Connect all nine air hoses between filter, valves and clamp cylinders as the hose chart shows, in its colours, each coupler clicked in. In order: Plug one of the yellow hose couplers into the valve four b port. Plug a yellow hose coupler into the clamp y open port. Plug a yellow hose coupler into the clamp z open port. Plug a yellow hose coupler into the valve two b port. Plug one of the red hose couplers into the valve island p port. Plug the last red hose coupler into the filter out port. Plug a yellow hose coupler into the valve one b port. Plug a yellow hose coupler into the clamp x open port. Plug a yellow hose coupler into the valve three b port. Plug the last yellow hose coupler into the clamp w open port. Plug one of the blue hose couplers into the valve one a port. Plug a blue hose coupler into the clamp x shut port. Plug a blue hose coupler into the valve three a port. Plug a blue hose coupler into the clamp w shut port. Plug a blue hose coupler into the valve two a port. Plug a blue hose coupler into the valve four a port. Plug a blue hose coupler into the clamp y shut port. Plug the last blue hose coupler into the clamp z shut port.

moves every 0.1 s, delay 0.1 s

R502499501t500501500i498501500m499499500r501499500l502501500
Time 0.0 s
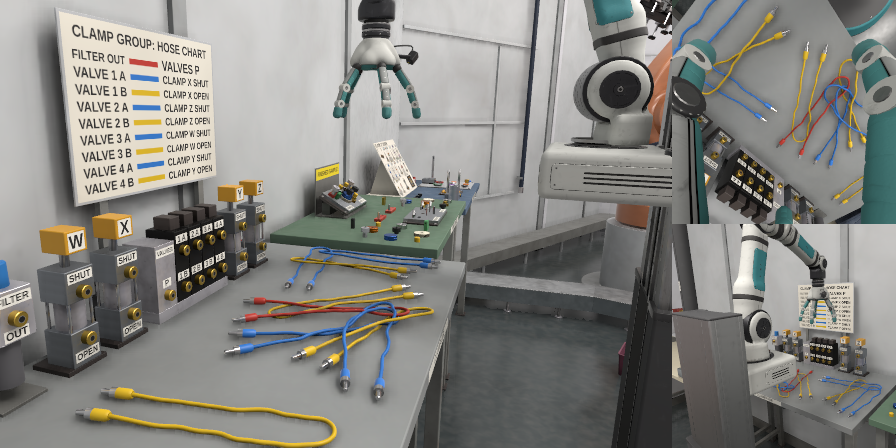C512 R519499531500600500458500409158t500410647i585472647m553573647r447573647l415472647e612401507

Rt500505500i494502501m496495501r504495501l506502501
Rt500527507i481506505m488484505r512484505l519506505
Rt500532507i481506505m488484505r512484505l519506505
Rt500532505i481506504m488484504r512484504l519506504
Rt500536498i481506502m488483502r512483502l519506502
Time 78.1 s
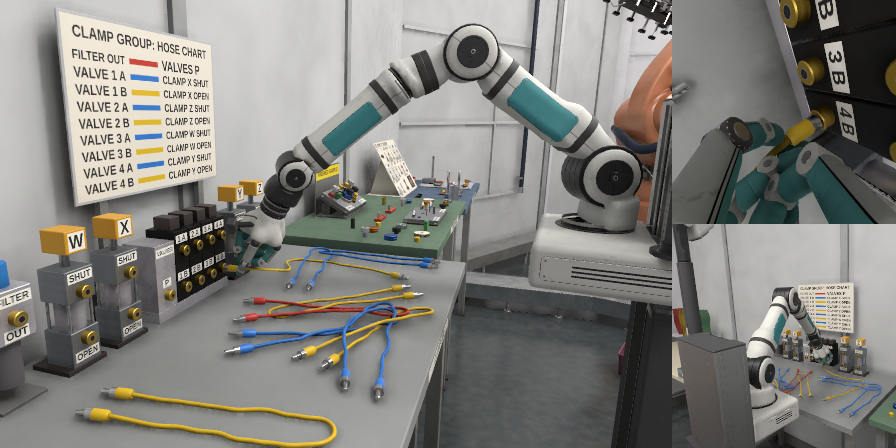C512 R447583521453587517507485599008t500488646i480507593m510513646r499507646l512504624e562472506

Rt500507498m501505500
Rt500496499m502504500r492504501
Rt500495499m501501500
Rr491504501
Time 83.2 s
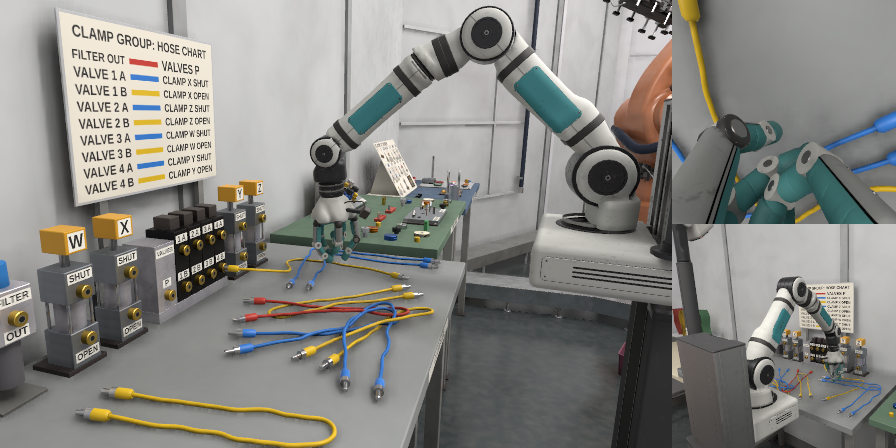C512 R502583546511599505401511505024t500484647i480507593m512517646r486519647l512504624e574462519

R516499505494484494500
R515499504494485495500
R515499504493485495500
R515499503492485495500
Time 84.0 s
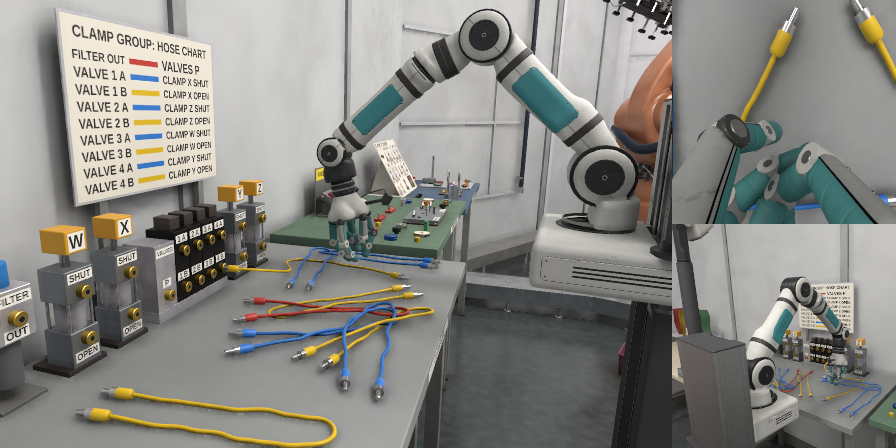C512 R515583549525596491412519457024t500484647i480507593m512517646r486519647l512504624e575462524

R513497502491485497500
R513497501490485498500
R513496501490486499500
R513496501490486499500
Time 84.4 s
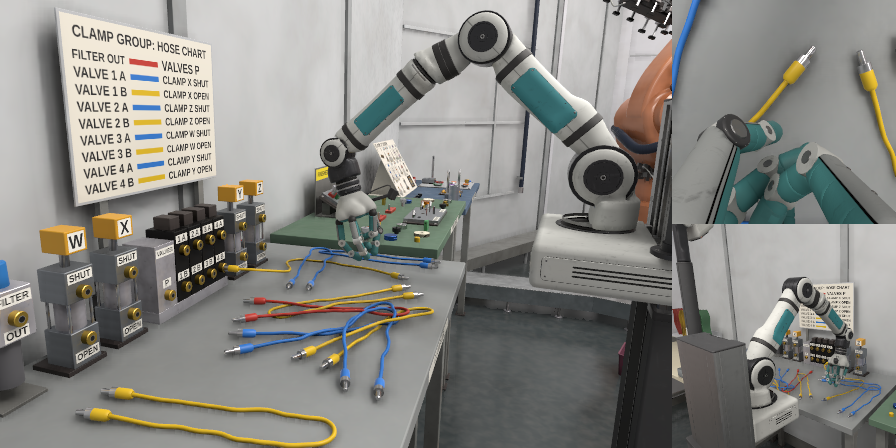C512 R519582549530594485423515438024t500484647i480507593m512517646r486519647l512504624e576462525

R513496501489486499500
R512496501489486500500
R512496501489486500500
R512496500489487501500
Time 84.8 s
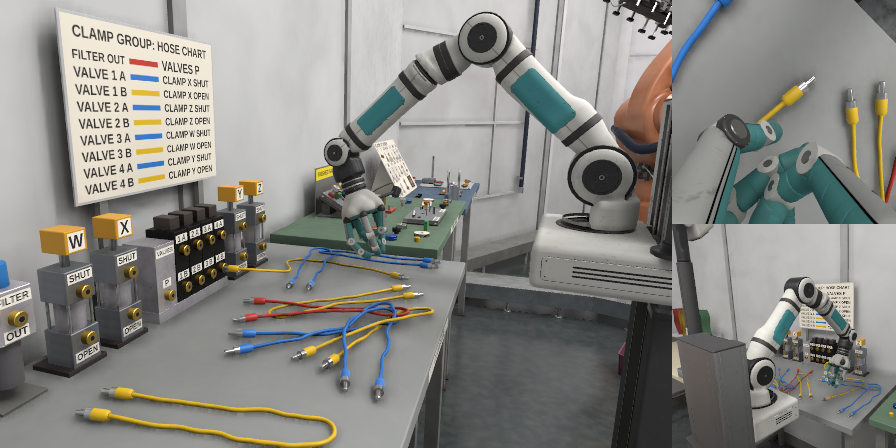C512 R525580549536590476441502419024t500484647i480507593m512517646r486519647l512504624e576463528

R511496500489488501500
R511497500489488501500
R508501500491490501500
R506505500494494501500
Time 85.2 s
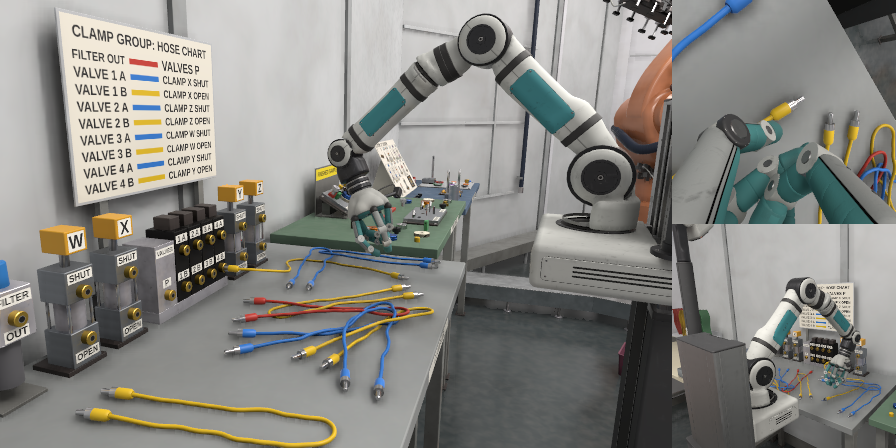C512 R529579548539586468456487411024t500484647i480507593m512517646r486519647l512504624e577463530

R504509500497497501500
R503510500498498501500
R502508500
R501505501
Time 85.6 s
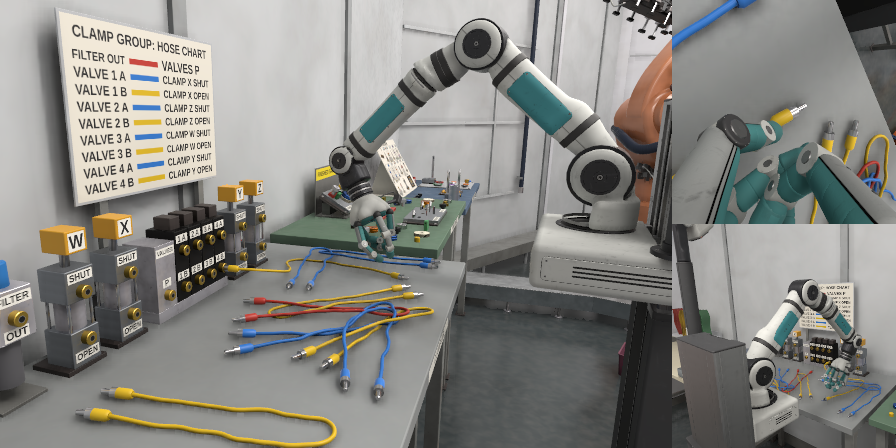C512 R530584548539586466459483410024t500484647i480507593m512517646r486519647l512504624e575465532

hold
hold
hold
R503501499
R504504498
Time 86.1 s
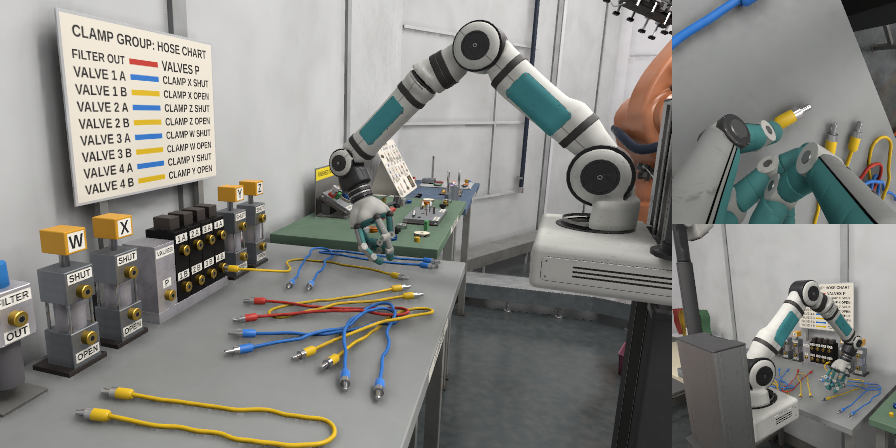C512 R530585548539586467459484410024t500484647i480507593m512517646r486519647l512504624e575465532

R506506496500501500500
R508508495
R509509495
R508509495
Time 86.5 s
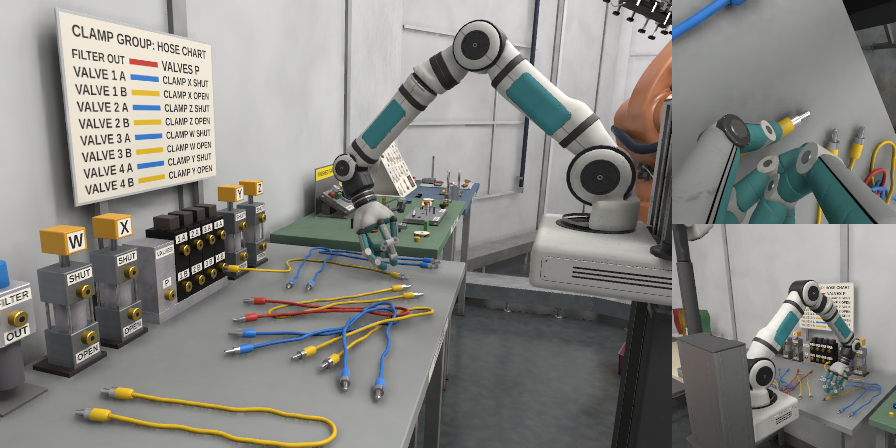C512 R533588546539586466459484410024t500484647i480507593m512517646r486519647l512504624e575465532

R506508497501501500500
R505506498
R503505498500500500500
R502504499
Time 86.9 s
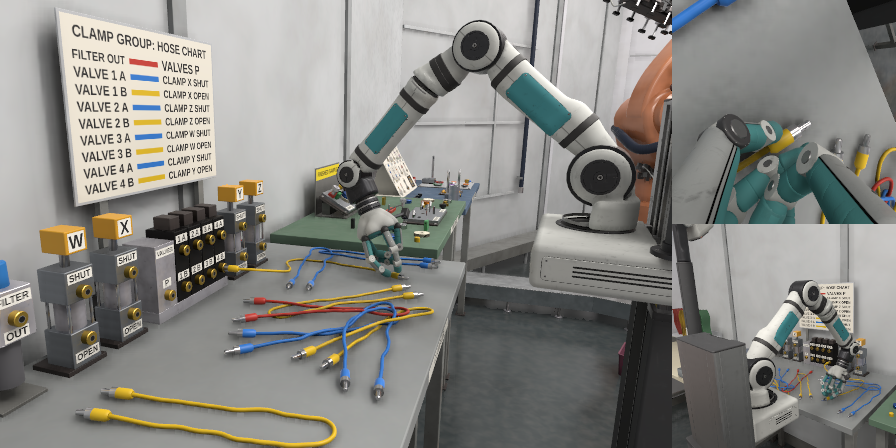C512 R535592545539586467458484411024t500484647i480507593m512517646r486519647l512504624e574466532

R502503500
hold
R501500500
hold
Rr500501500
Rr499501500
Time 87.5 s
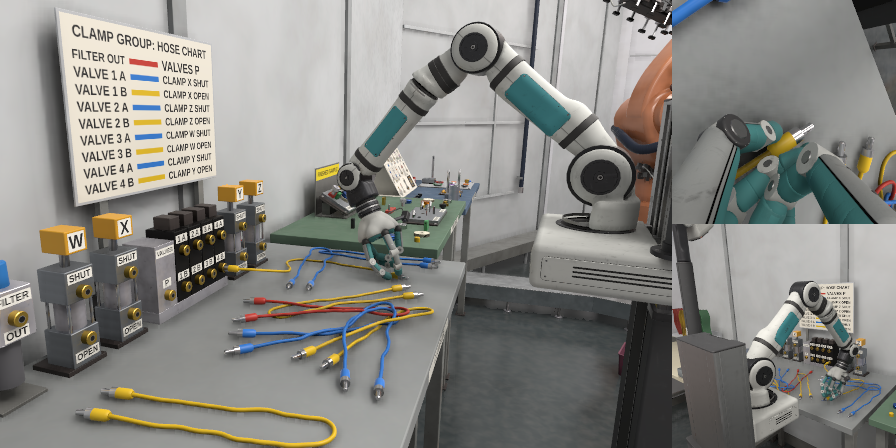C512 R535593545539586467458484411024t500484647i480507593m512517646r486520647l512504624e574466532

Rr505493500
hold
hold
Rr505493500
Rr505493500
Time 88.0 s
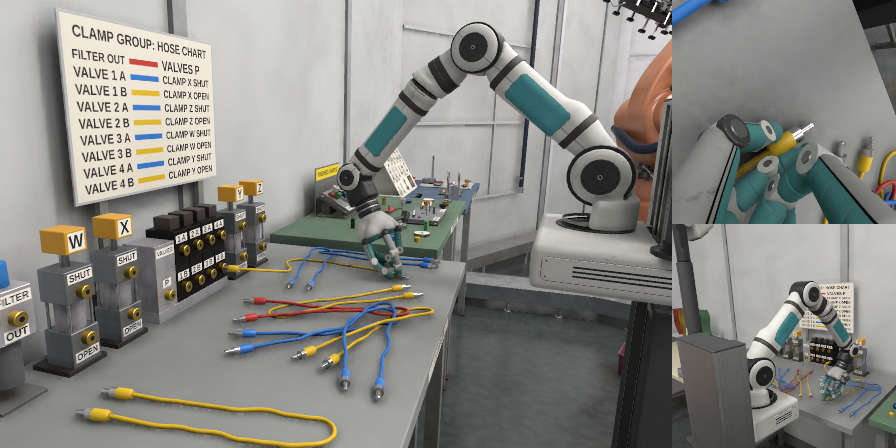C512 R535593545539586467458484411019t500484647i480507593m512517646r491513647l512504624e574466532

Rr505492498
Rt500501499r507490496
Rt500505495r508488493
Rt500505496r508487492
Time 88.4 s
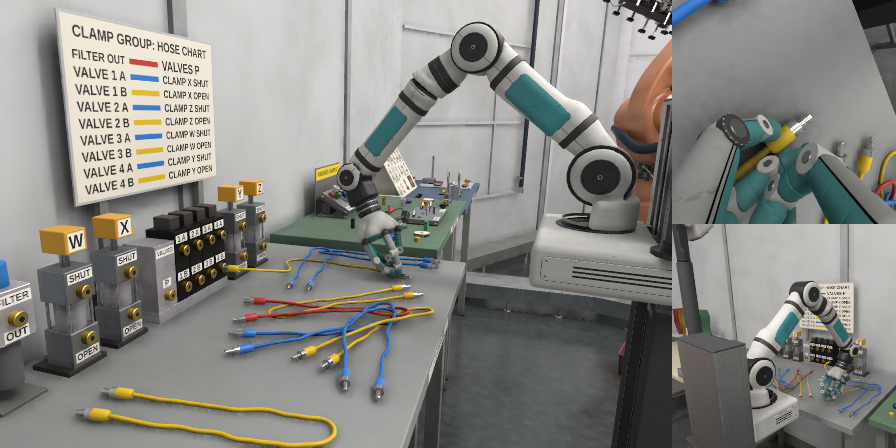C512 R535593545539586467458484411015t500482647i480507593m512517646r496507647l512504624e574466532

Rt500506495r507486490
Rt500510494r505486491
Rt500514492r502487492
hold
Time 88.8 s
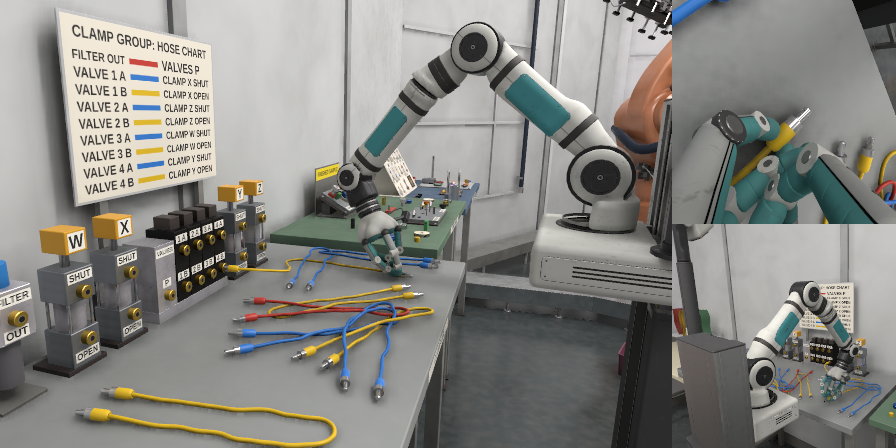C512 R535593545539586467458484411014t500481646i480507593m512517646r498506646l512504624e574466532

hold
hold
hold
hold
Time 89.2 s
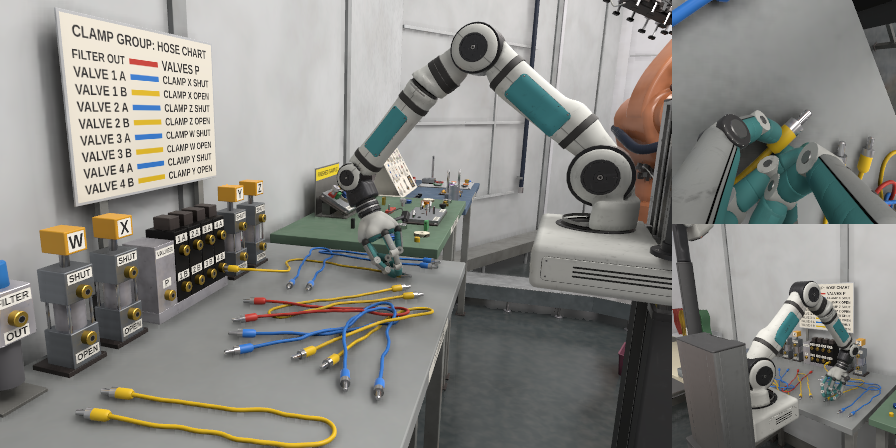C512 R535593545539586467458484411014t500483646i480507593m512517646r497507647l512504624e574466532

R501498500
R501496500
R501494500
R502493500
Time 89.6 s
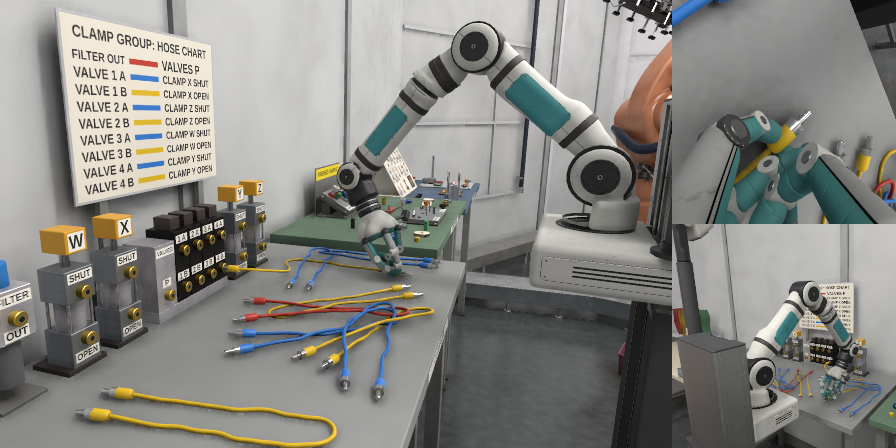C512 R535591545539586467458484411014t500483646i480507593m512517646r497507647l512504624e574466532

R502493500
R501495501
hold
hold
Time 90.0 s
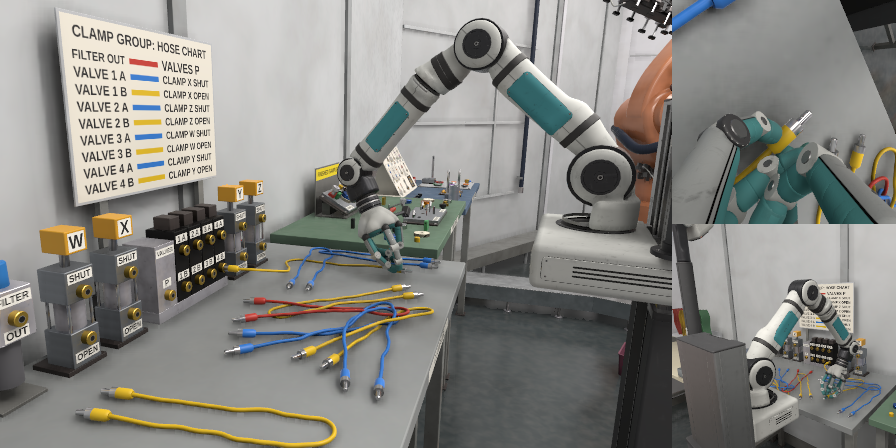C512 R535590545539586467458484411014t500483646i480507593m512517646r497508647l512504624e575465531

hold
hold
hold
R501500500
hold
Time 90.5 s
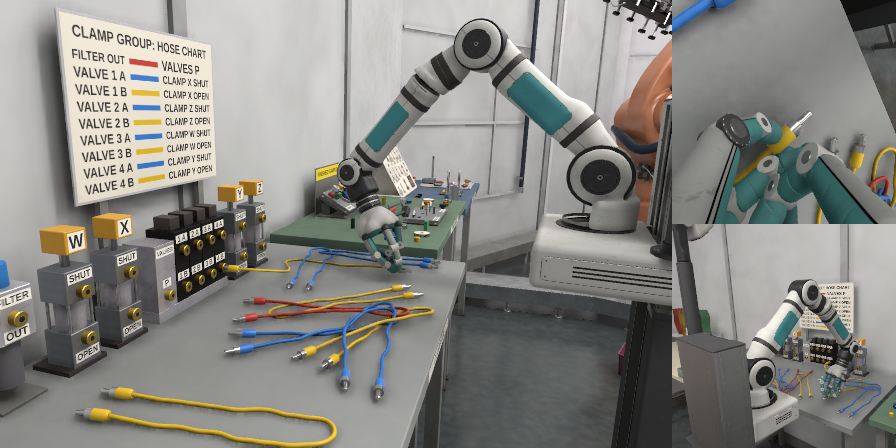C512 R535590545539586467458484411014t500484645i480507593m512517646r496508647l512504624e575465531

hold
R501499500
hold
hold
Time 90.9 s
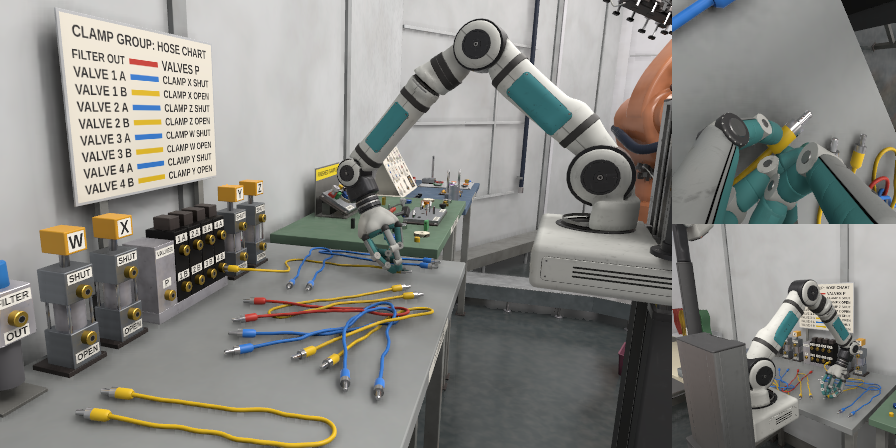C512 R535590545539586467458484411014t500484645i480507593m512517646r496508647l512504624e575465531

R500498499500502500500
R498496499501504500500
R496494498501508501500
R494493496501511502500
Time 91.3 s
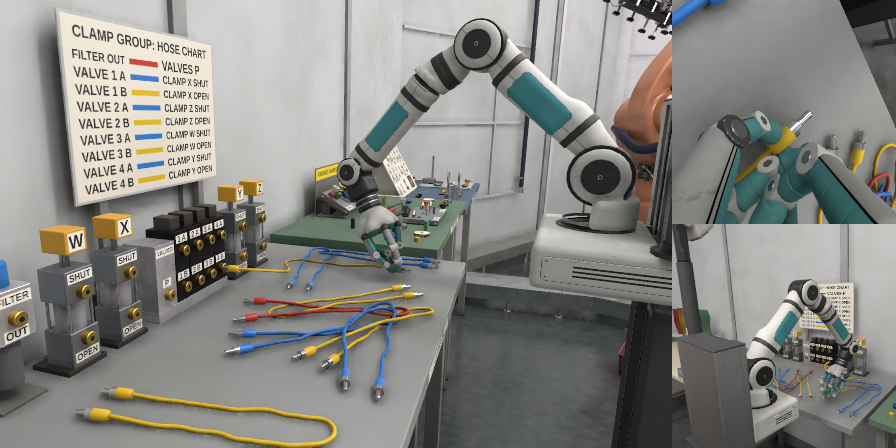C512 R534589544538586466454485412015t500484645i480507593m512517646r496508647l512504624e576464531

R493491496502514502500
R491489496502516501500
R490489496501517501500
R489489496501517502500
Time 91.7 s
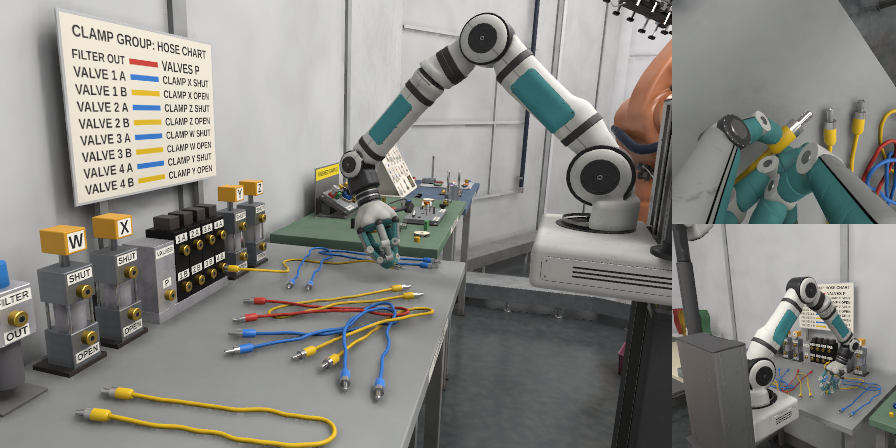C512 R531586542529588461438486422015t500484645i480507593m512517646r496508647l512504624e578462530

R490488496501517501500
R490488496500517501500
R489490497501517501500
R488492497501518501500
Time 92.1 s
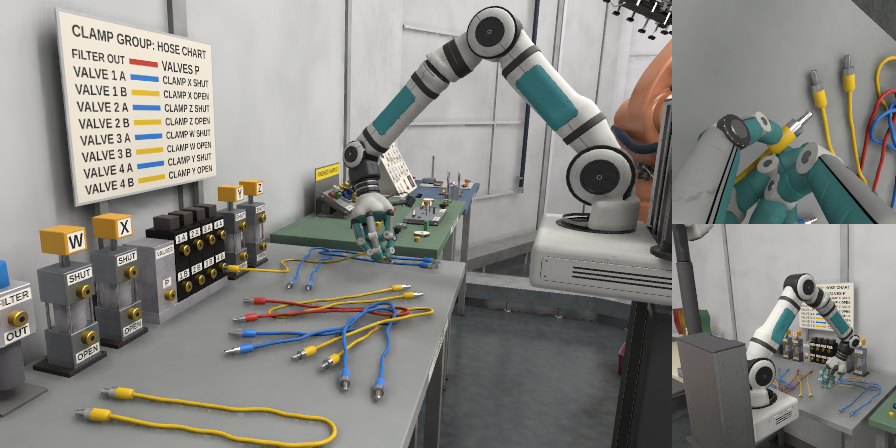C512 R524581540515589456419486444014t500484645i480507593m512517646r496508647l512504624e582458529

R486494495501518501500
R485497495502517501500t500506496r500496498
R484498495503517501500t500505496r501493496
R484497496502518501500t500504496r501489494
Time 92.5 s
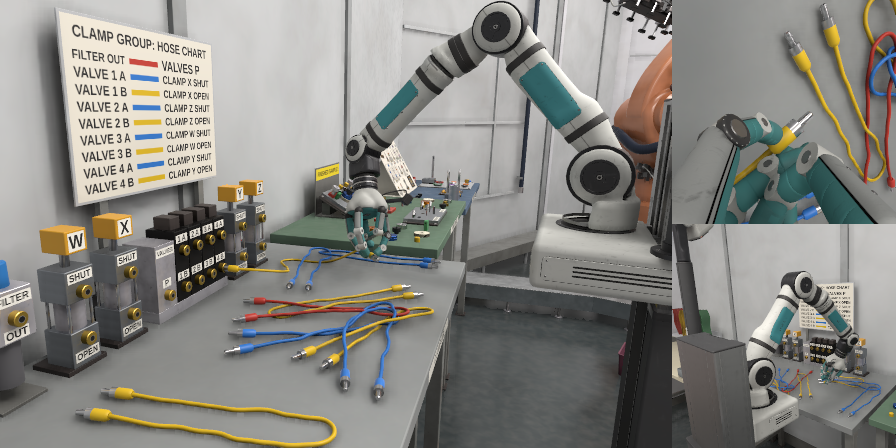C512 R517579538503590456407487467015t500485645i480507593m512517646r495510648l512504624e584457527

R485497496502518501500t500504496r503485492
R485498496501517501500t500507495r505482489
R485498496501517501500t500510493
R486497497501518501500
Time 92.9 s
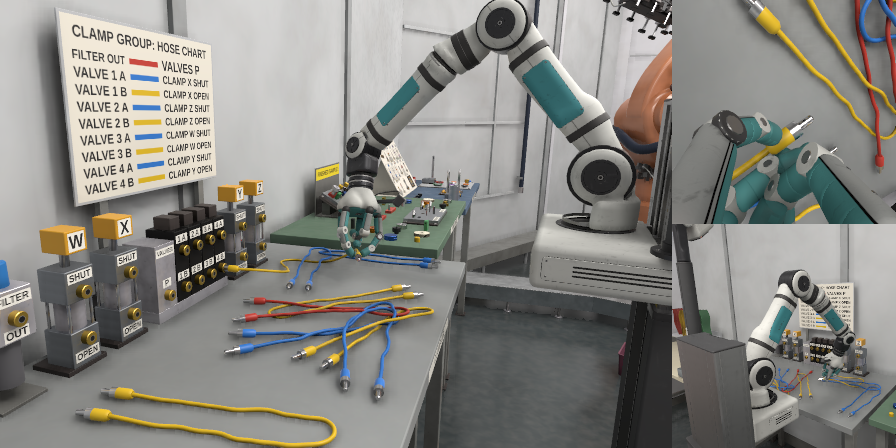C512 R509578536490591460401486493015t500484643i480507593m512517646r493507647l512504624e585456525

R487496497500518501500
R487496497499517501500
R487496498499517501500
R487495498499517501500
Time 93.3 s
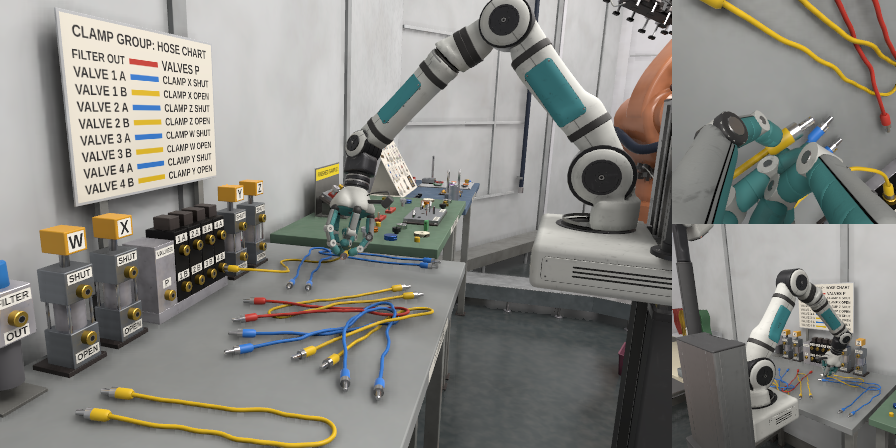C512 R502577535479591464403486519015t500484642i480507593m512517646r493507647l512504624e586454523

R488495498499518501500
R489495498498518501500
R489495499498517501500
R489495500498517501500
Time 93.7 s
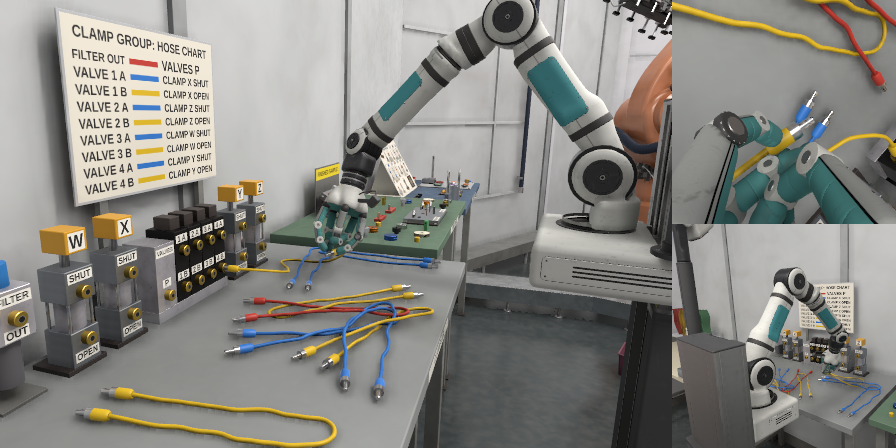C512 R496575534469590469412486545015t500484642i480507593m512517646r493507647l512504624e587453521

R491497501498517500500t500511493r506496497
R493499501499517498500t500513492r510494495
R495503501500516495500t500515491r512491493
R496505502501515493500t500514491r510485490
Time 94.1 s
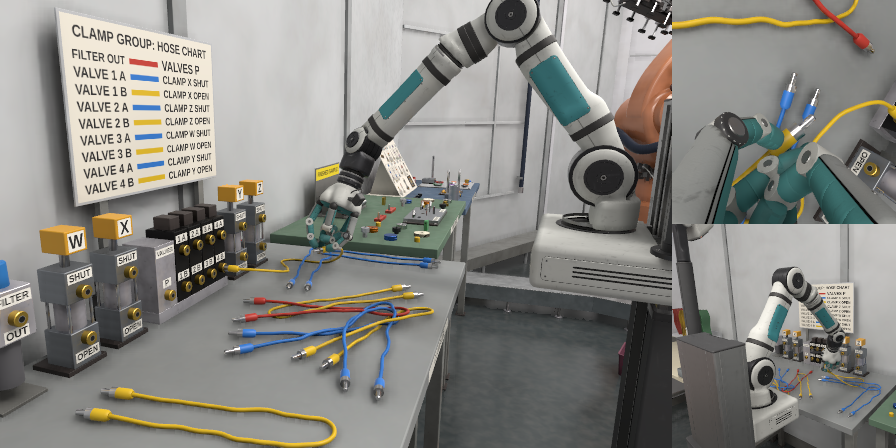C512 R492575535464590476426489567014t500488640i480507593m512517646r496513649l512504624e586453520

R496506504502515493500r506482490
R495506505502515494500t500510493
R495505505502516495500
R494505504503516495500
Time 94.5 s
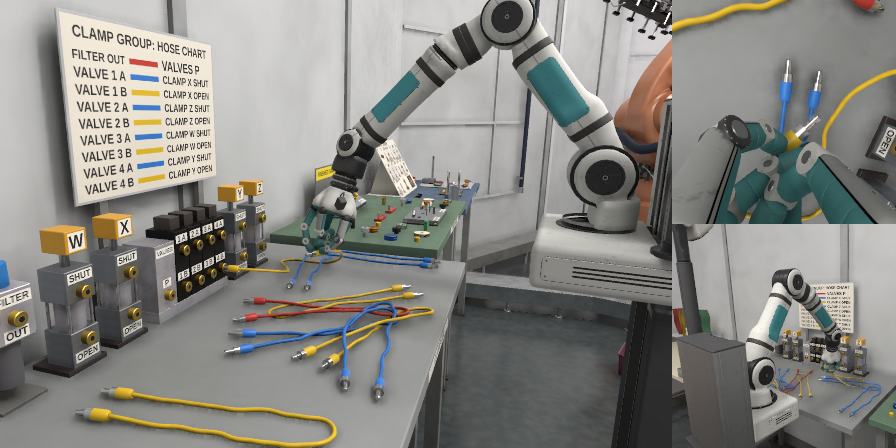C512 R490578536469594484440493580014t500491640i480507593m513517646r498514649l512504624e584455519

R493504504503516496500
R492503505503516498500
R491502505504516499500
R490502504504516499500
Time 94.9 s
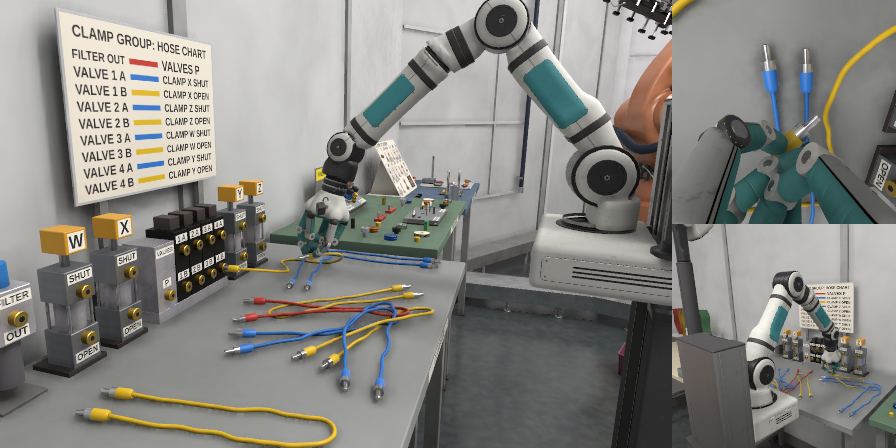C512 R486581539472596497464492593014t500490640i480507593m513517646r498514649l512504624e579457517

R489501504503516501500
R488500503503516502500
R487499503503516503500
R486499502503516504500
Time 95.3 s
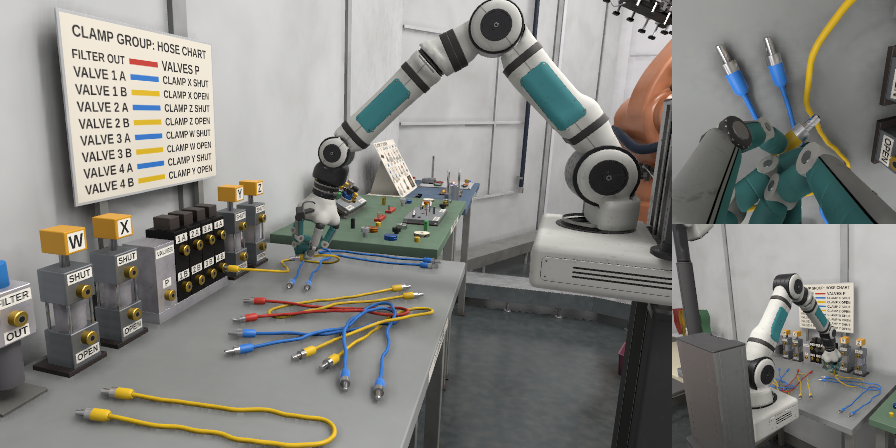C512 R480581541472596509487487598014t500490640i480507593m513517646r498514649l512504624e576459515

R485498501503515505500
R484498500502515506500
R483497498501515507500
R483496498501514507500
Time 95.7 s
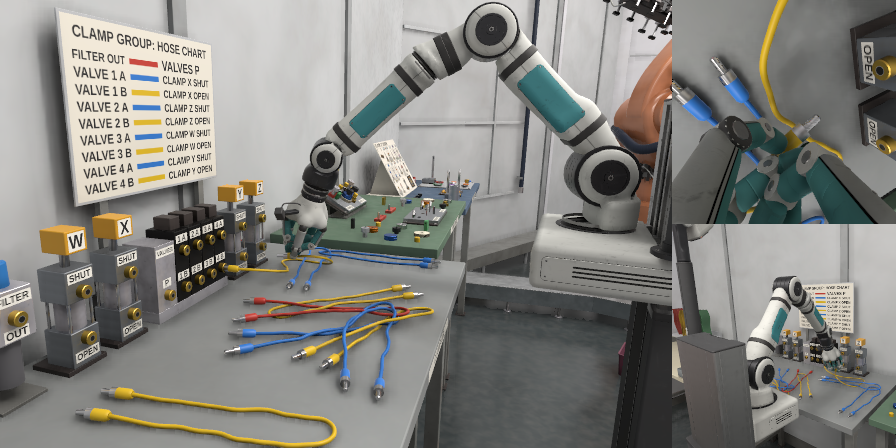C512 R472581541468593519512484598014t500490640i480507593m513517646r498514649l512504624e572462513

R484497499501512507500
R484498499500510507500
R485500501500507505500
R486501502500504503500
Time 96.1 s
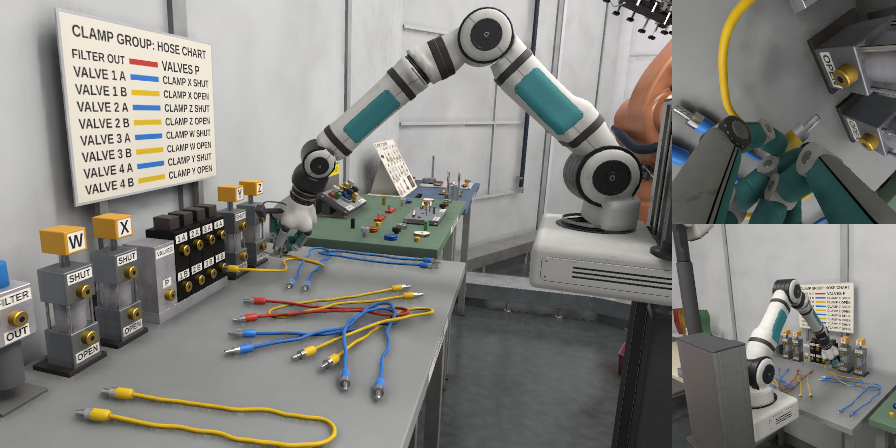C512 R464580540463589526530485594014t500491640i480507593m513517646r498514649l512504624e569465512

R489502503500502502500
R492503503
R495501503
R498500502
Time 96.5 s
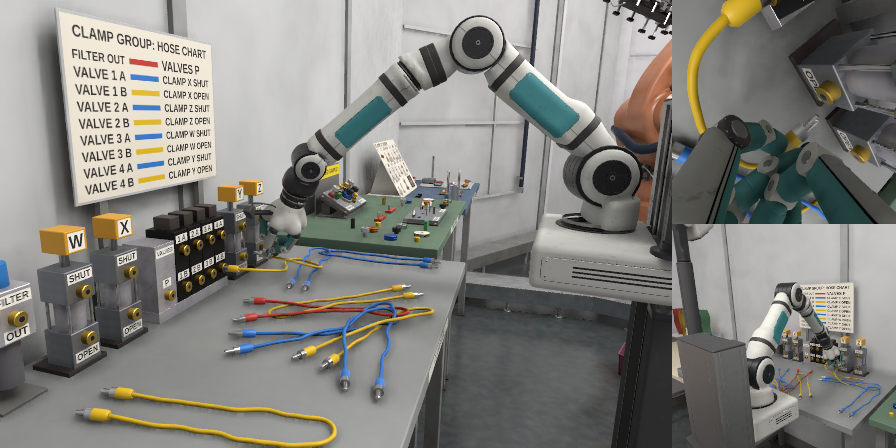C512 R459582542462588527533486593013t500491640i480507593m513517646r498514649l512504624e566468512

R499499502
hold
hold
hold
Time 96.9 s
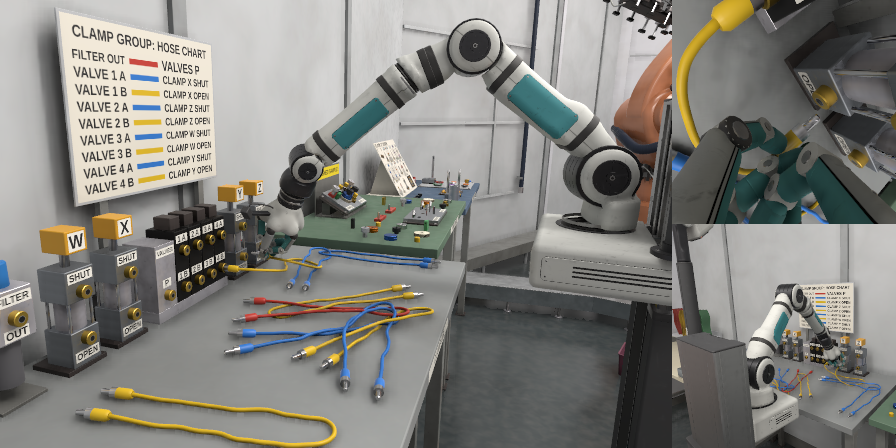C512 R458582542462588527533486594014t500490640i480507593m513517646r498514649l512504624e565468512

hold
R500500499499501499500
R497500499498501498500
R495501499498501497500
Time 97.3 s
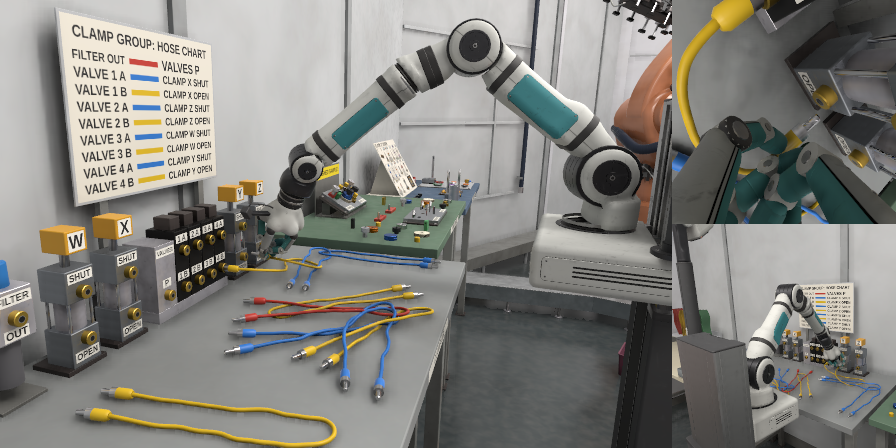C512 R458582542463589526533486593014t500490640i480507593m513517646r498514649l512504624e565469512

R495501500498502497500
R496501500
R497500500
R499499500
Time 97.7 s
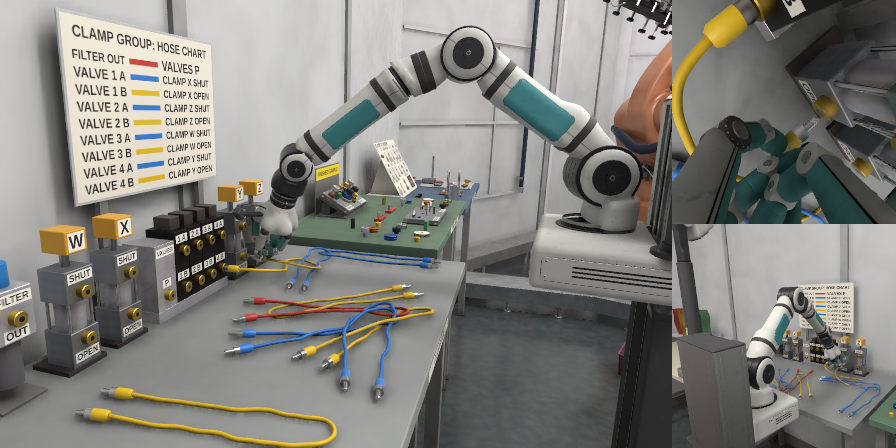C512 R455583542466591525534487593014t500491640i480507593m513517646r498514649l512504624e562472513

hold
hold
hold
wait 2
R501499501
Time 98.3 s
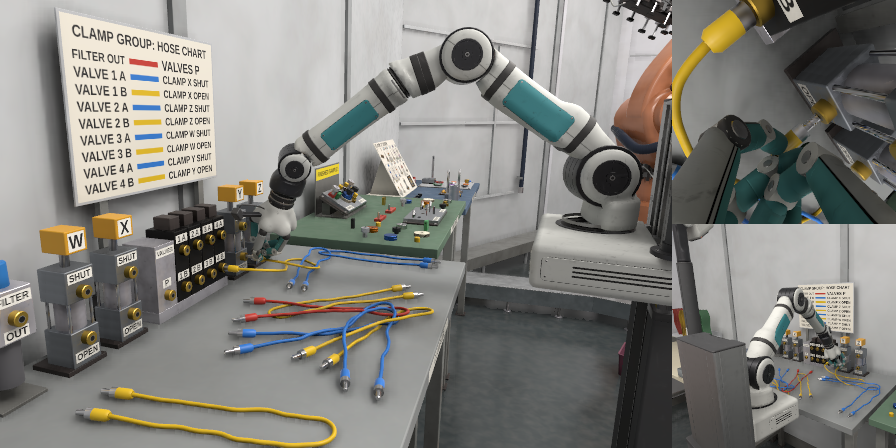C512 R455583542466591525534487593014t500490640i480507593m513517646r498514649l512504624e562472513

R500499502
R499499502
R498499502
hold
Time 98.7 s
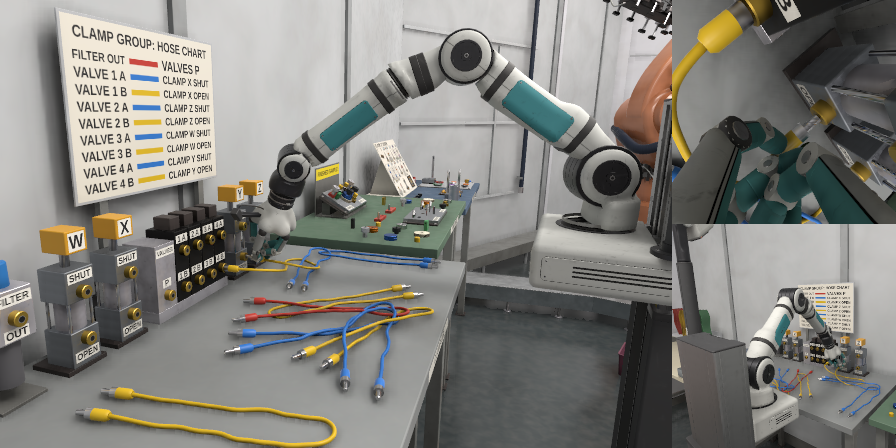C512 R455583542466591525534487593014t500490640i480507593m513517646r498514649l512504624e562473513

R497498502
hold
hold
hold
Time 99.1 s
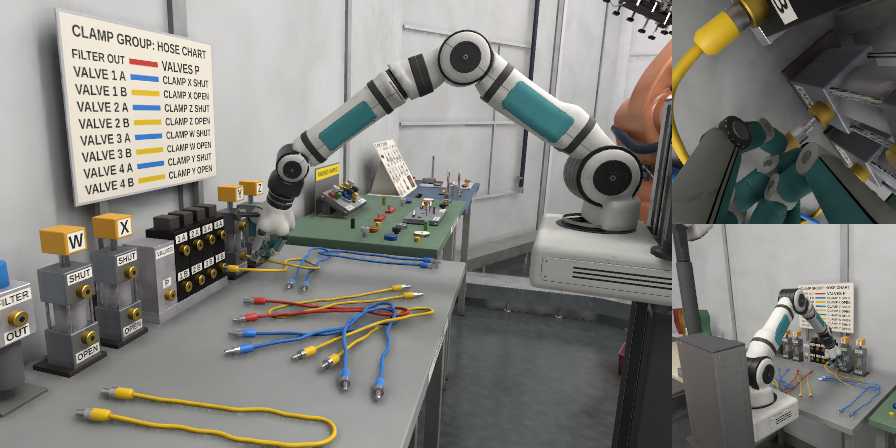C512 R454583542467591525534487593014t500491640i480507593m513517646r496514649l512504624e561473513

hold
R501498500
R503498500499501500500
R502498501496503496500
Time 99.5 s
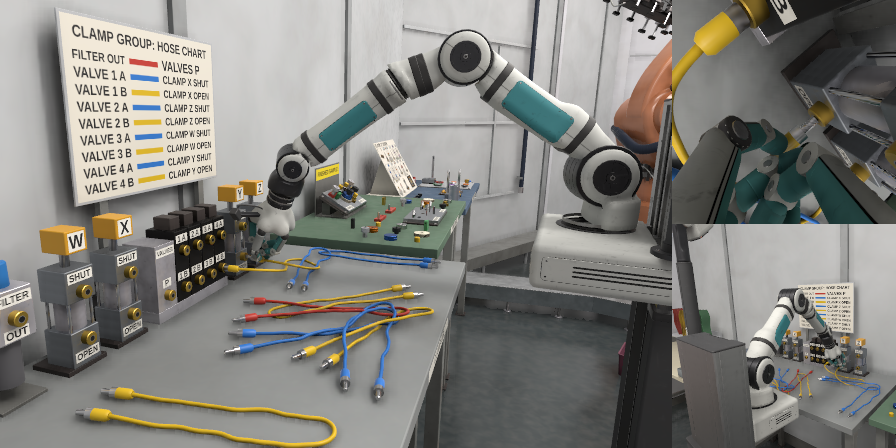C512 R454583542467591524535488593014t500491640i480507593m513517646r497514649l512504624e562473513

R500498501494504492500
R499499501495502494500
hold
hold
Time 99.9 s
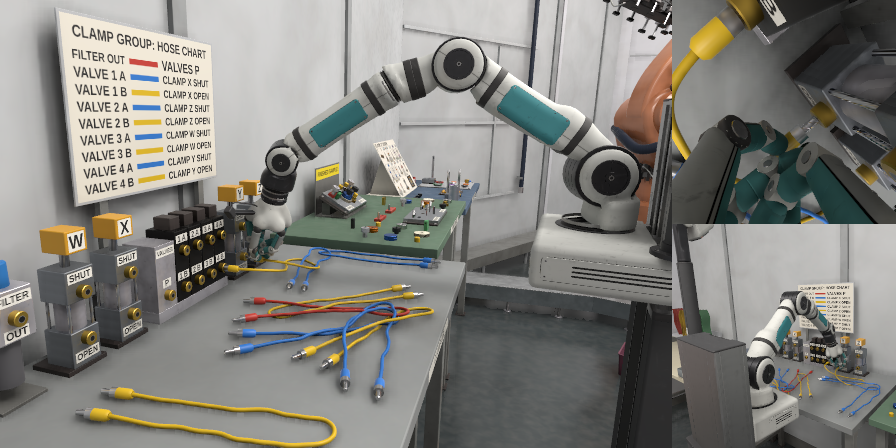C512 R454583542475595520537491592014t500491639i480507593m512517646r497514649l512504624e559476514

hold
hold
hold
R499499501
R497499502
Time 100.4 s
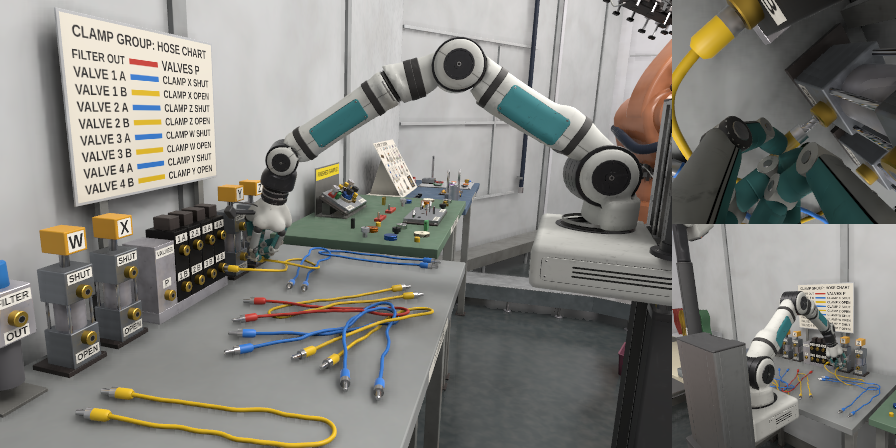C512 R454583542475595520537491592014t500491640i480507593m512517646r497514649l512504624e559477514

R497498502
R497498502
R496498502
R495498502
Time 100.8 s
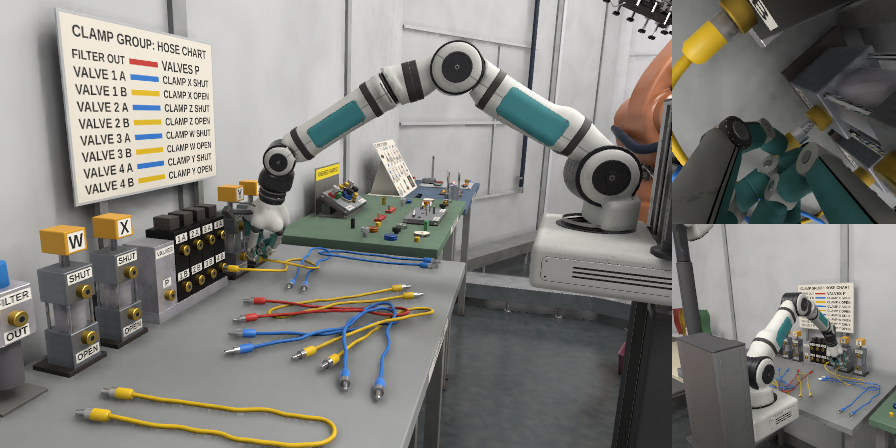C512 R452583543475595520537491592014t500491639i480507593m512517646r497514649l512504624e558478515

hold
R499499501
hold
hold
hold
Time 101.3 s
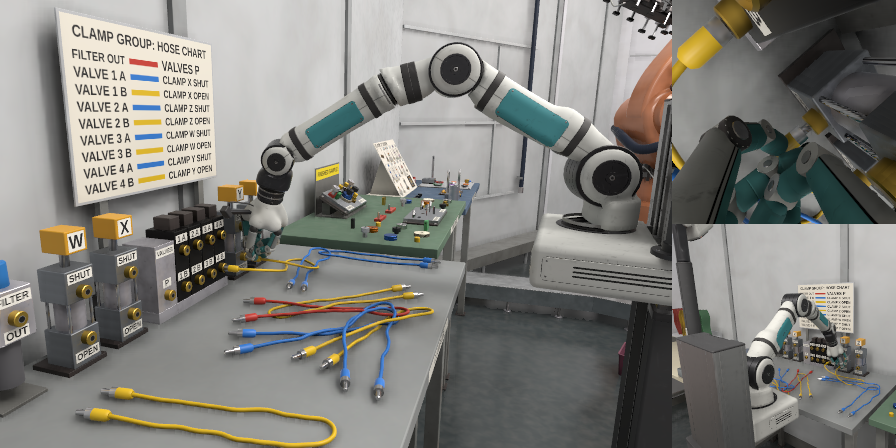C512 R452583543475595520537491592013t500491639i480507593m512517646r497515649l512504624e558479515

R498499502
hold
hold
Rt500491502r498500499
Rt500486503r491504501
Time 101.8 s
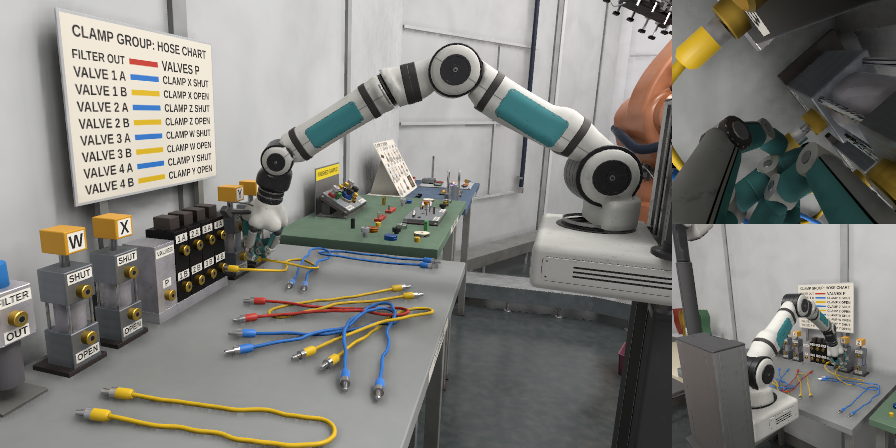C512 R452583543475595519537491592014t500491639i480507593m512517646r496514649l512504624e557479515

R498499501t500486502r489503501
Rr489502500
Rt500504497r495505500
Rt500508496r500503499
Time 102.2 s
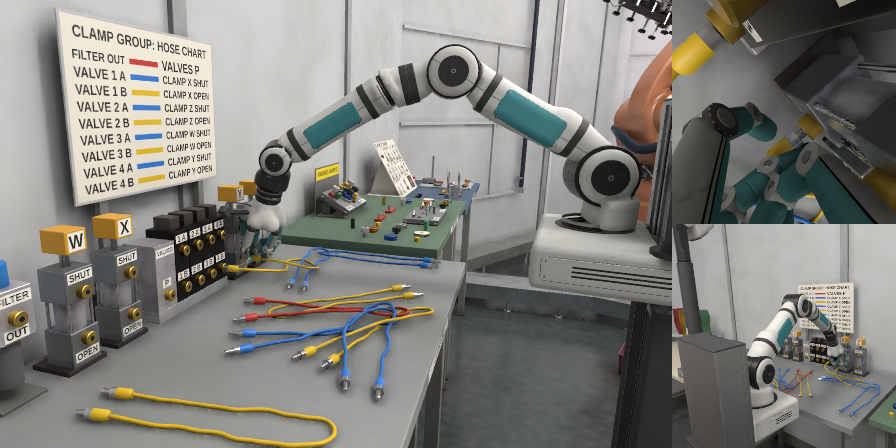C512 R451584543475595520537491592028t500478641i480507593m512517646r484517649l512504624e557479515

Rt500506499r503501498
Rt500496507
Rt500494508r501499498
hold
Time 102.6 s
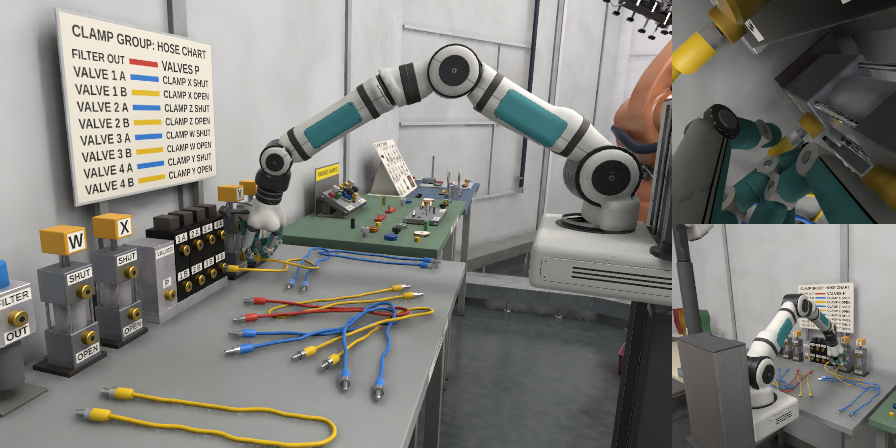C512 R451583543475595520537491592026t500479645i480507593m512517646r487518647l512504624e557479515

hold
hold
R503498500500499501500
R505498500501497502500
R507498500502495503500
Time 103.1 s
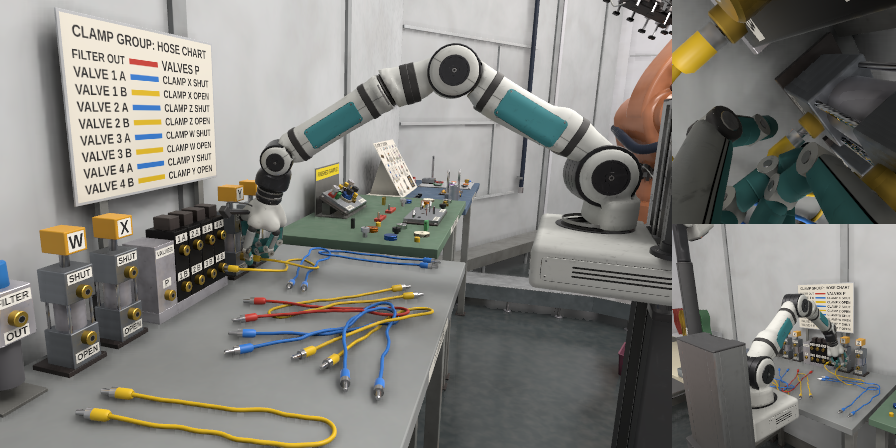C512 R451583543473594520536491593027t500478647i480507593m512517646r487518647l512504624e558478515

R509499500502493503500
R508499500503492504500
R507500500503491505500
R506499499503490505500
